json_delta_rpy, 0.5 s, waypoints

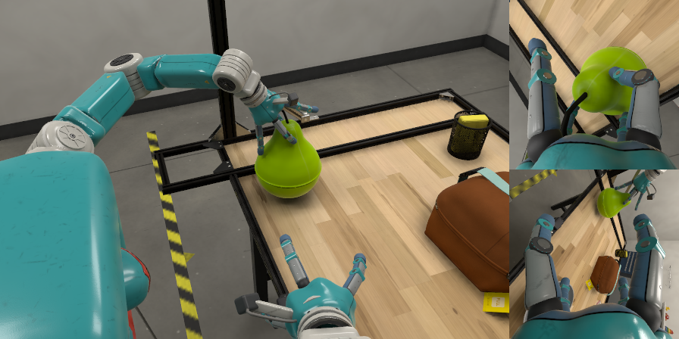R 386 -126 274, 25 81 -53, 91 -2 41, 126, tips 0 -73 123, 72 0 123, 0 72 123, -72 0 123. L 533 362 182, 56 -2 -83, -4 -100 0, 59, tips 0 36 122, 82 0 120, 0 -36 123, -82 0 120. Camera 224 -462 780, 20 75 -63, 95 -30 -5

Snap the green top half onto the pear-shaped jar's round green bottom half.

{"right": {"position": {"x": -0.5, "y": -0.3, "z": -0.3}}, "left": {"position": {"x": -0.3, "y": 0.1, "z": 2.8}, "rotation": {"roll": 0.0, "pitch": -0.1, "yaw": 0.0}, "grip": 0.35, "thumb": {"thumb_x": 0.0, "thumb_y": -25.0, "thumb_z": -8.9}, "index": {"index_x": 4.0, "index_y": 0.0, "index_z": -2.9}, "middle": {"middle_x": 0.0, "middle_y": 37.1, "middle_z": -16.8}, "ring": {"ring_x": -4.0, "ring_y": 0.0, "ring_z": -2.9}}}
